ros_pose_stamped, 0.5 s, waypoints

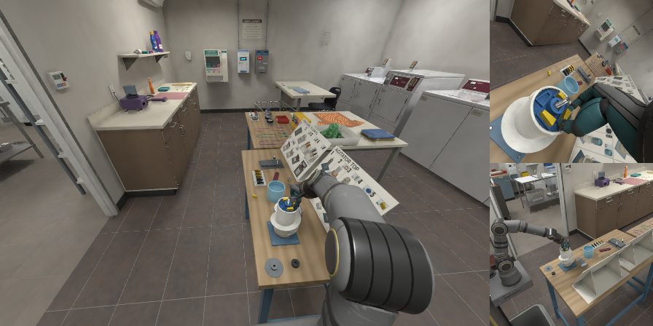R 497 -100 196, 0 -1 -100, 100 4 0, 10, tips 14 24 104, 12 55 106, 6 38 52. Base. Camera 28 149 718, 82 -9 -56, -11 -99 0
pose: {position: {x: 0.4968, y: -0.1002, z: 0.1960}, orientation: {x: 0.692, y: 0.722, z: -0.002, w: 0.003}}
gripper: {position: 0.0102}
thumb: {thumb_x: 0.0141, thumb_y: 0.0236, thumb_z: 0.1040}
index: {index_x: 0.0125, index_y: 0.0552, index_z: 0.1058}
middle: {middle_x: 0.0055, middle_y: 0.0377, middle_z: 0.0523}
base: {forward: 0.0000, left: 0.0000, turn_left: 0.000}

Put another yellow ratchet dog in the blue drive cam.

pose: {position: {x: 0.4963, y: -0.1003, z: 0.1915}, orientation: {x: 0.692, y: 0.722, z: -0.002, w: 0.003}}
gripper: {position: 0.0000}
thumb: {thumb_x: 0.0137, thumb_y: 0.0336, thumb_z: 0.1011}
index: {index_x: 0.0145, index_y: 0.0432, index_z: 0.1018}
middle: {middle_x: 0.0055, middle_y: 0.0372, middle_z: 0.0531}
base: {forward: 0.0000, left: -0.0002, turn_left: 0.000}
